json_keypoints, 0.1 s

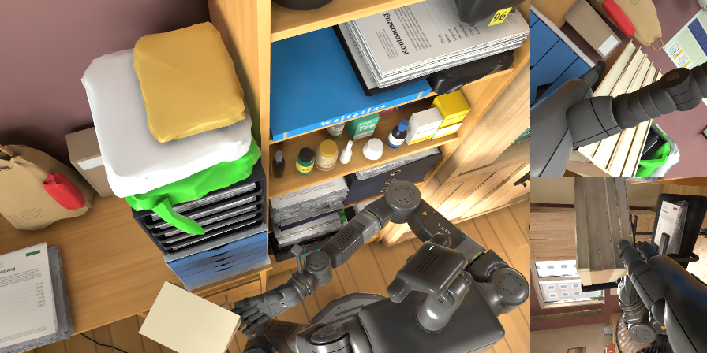R 166 378 1056, -74 51 43, 32 84 -44, 29, tips 55 104 74, 27 143 95, 5 153 102, -18 145 97, -40 123 85. L 177 522 1088, 47 8 88, -84 -27 47, 96, tips 121 0 30, 34 -148 90, 5 -158 97, -23 -148 93, -49 -124 82. Camera 64 396 2215, 37 -12 -92, -32 -95 0
{"right": {"points": [254.4, 316.6, 1003.4, 157.6, 357.4, 1066.4, 173.5, 398.8, 1044.8], "thumb": [55.2, 103.8, 74.1], "index": [27.0, 143.1, 95.2], "middle": [4.6, 153.2, 102.1], "ring": [-17.7, 144.8, 97.4], "little": [-39.5, 123.1, 85.3]}, "left": {"points": [120.3, 513.1, 982.3, 128.0, 506.6, 1115.2, 225.4, 537.8, 1060.4], "thumb": [121.5, 0.2, 30.4], "index": [34.0, -148.3, 90.1], "middle": [5.3, -157.7, 96.9], "ring": [-23.2, -148.1, 92.9], "little": [-49.5, -123.9, 81.7]}}

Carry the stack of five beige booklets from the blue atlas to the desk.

{"right": {"points": [274.7, 324.7, 953.3, 179.4, 370.4, 1015.5, 197.9, 411.6, 993.0], "thumb": [55.0, 104.1, 74.2], "index": [28.6, 144.4, 93.4], "middle": [4.6, 153.6, 101.7], "ring": [-17.7, 145.0, 97.3], "little": [-39.8, 122.6, 85.7]}, "left": {"points": [145.2, 517.6, 933.7, 150.8, 510.7, 1066.7, 246.5, 549.9, 1014.1], "thumb": [121.6, -0.8, 31.6], "index": [34.5, -146.2, 93.0], "middle": [5.5, -155.8, 99.6], "ring": [-23.2, -147.5, 93.8], "little": [-49.5, -123.5, 82.7]}}
